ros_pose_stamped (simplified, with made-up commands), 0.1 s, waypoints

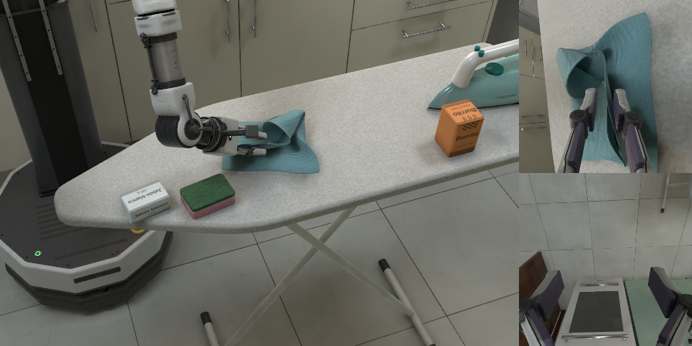R 680 -248 1124, 0 0 -100, 0 100 0, 96. L 595 400 922, -20 77 -61, 71 -31 -63, 20. Camera 1565 68 1917, -65 22 -73, 33 94 0
right_pose: {position: {x: 0.6798, y: -0.2480, z: 1.1238}, orientation: {x: 0.000, y: -1.000, z: 0.000, w: 0.001}}
right_gripper: {position: 0.0960}
left_pose: {position: {x: 0.5950, y: 0.4000, z: 0.9222}, orientation: {x: -0.804, y: -0.396, z: -0.087, w: 0.434}}
left_gripper: {position: 0.0198}

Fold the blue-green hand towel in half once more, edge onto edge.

right_pose: {position: {x: 0.6798, y: -0.2479, z: 1.1238}, orientation: {x: 0.000, y: -1.000, z: 0.000, w: 0.001}}
left_pose: {position: {x: 0.6012, y: 0.3982, z: 0.9219}, orientation: {x: -0.805, y: -0.412, z: -0.107, w: 0.413}}
left_gripper: {position: 0.0319}
